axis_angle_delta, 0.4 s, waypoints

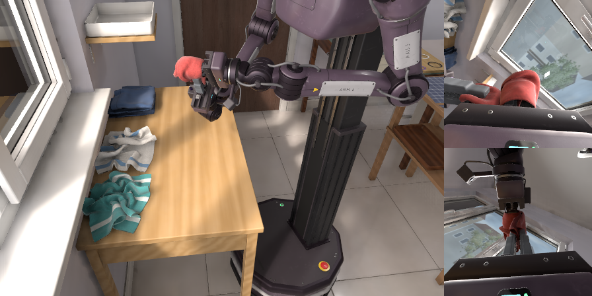R 386 -55 1142, 32 42 85, -51 -68 53, 7. L 431 -35 1187, 80 -60 -4, 39 47 80, 4. Base. Camera 633 753 1577, -29 -72 -64, -93 37 0

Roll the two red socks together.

right position: 0.0 0.0 0.0; rotation: 0.40 0.92 -0.01 0.1; gripper: 0.8
left position: 0.0 0.0 0.0; rotation: 0.74 -0.68 -0.05 0.1; gripper: 0.3
base: 0.0 0.0 0.0
